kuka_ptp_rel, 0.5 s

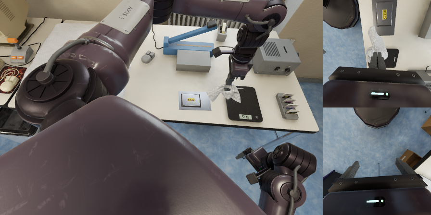R joints -3 4 -24 113 7 -109 28, 395 -98 852, 0 0 -100, 17 98 0, 110. L joints 94 32 -101 75 -80 7 83, 572 188 956, 1 -5 -100, 77 64 -2, 1. Torso joints 765. Camera 99 52 1458, 31 38 -87, 77 -64 0

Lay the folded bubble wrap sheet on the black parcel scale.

R: PTP_REL {A1 0.27, A2 -0.08, A3 0.04, A4 0.42, A5 -0.11, A6 -0.72, A7 0.07}
L: PTP_REL {A1 5.55, A2 3.46, A3 -5.40, A4 7.04, A5 7.44, A6 8.05, A7 -12.88}
L: GRIP(0.0)
SET_torso({t1 -4.4})
